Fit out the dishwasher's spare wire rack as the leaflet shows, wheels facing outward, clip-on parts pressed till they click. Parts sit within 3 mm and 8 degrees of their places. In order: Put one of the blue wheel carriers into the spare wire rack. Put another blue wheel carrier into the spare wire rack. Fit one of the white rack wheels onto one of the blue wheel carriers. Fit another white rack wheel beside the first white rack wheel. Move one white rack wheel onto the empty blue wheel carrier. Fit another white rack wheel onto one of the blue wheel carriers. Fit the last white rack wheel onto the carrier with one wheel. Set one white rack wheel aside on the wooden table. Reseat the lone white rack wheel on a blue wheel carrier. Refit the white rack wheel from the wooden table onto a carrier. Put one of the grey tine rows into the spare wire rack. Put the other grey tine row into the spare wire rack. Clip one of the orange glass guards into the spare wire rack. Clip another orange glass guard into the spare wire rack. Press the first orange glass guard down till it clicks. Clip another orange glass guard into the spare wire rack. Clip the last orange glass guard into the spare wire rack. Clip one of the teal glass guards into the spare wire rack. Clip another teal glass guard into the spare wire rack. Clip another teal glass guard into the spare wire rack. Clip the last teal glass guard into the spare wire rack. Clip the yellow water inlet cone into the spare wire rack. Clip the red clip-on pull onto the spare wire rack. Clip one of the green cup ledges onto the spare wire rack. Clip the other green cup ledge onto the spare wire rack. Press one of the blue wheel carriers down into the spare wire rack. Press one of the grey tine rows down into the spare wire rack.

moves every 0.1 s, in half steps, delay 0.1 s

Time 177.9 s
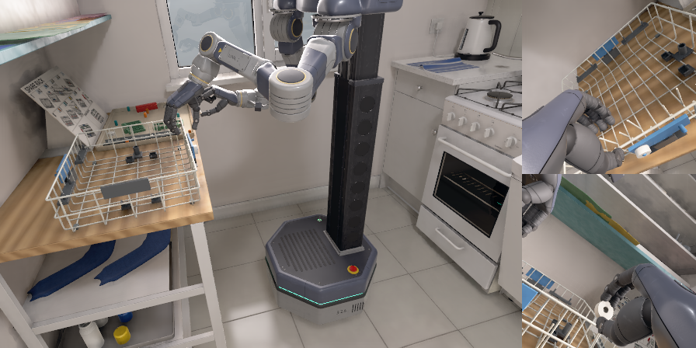C530 R443591523415546473457411485020t515529624i523565625m506564625r490543556l478542551e545603604 L441585469500600500595500531035t515478624i521428625m504428625r487427622l472426609e514550417

R524526445491502529500 L510508478
R520534445491500529500 L509508478500502500500
R515540445491500529500 L509508478
R511542445491500529500 L510508478e528502489
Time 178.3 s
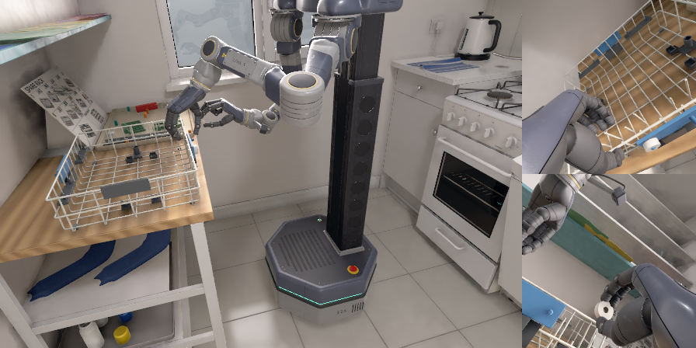C530 R448597510407524471477403493020t515529624i523565625m506564625r490543556l478542551e536606599 L443587464500600500595500530035t515478624i521428625m504428625r487427622l472426609e520552415

R511544445491500529500 L511508477e528500489
R509538453492498525500 L510506480
R507530463496500518500 L508504488
R505520480497500510500t500514496 L504502495
